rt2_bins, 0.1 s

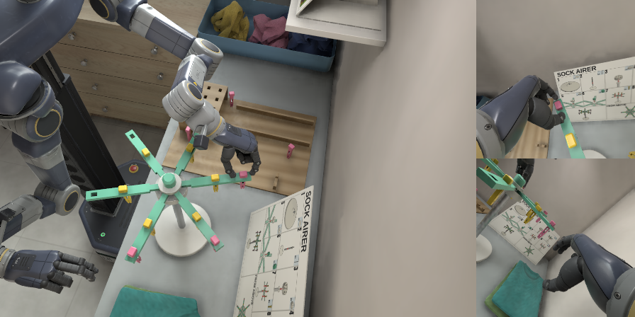R 255 -476 1054, 59 -2 -81, 80 21 57, 70, tips 15 4 125, 24 89 126, 6 89 125, -10 40 66, -21 39 60. L 550 -153 1114, 17 -30 -94, -92 -38 -5, 19, tips 15 -23 124, 15 -70 126, 7 -44 74, -10 -40 66, -21 -39 59. Base. Camera 623 -575 1893, -10 50 -86, 97 25 3

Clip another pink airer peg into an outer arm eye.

0 128 128 128 128 128 128 67 128 128 128 128 128 128 128 128 128 128 128 128 128 128 128 128 129 130 128 128 128 203 128 130 128 128 126 127 128 128 128 128 128 128 128 128 128 128 128 128
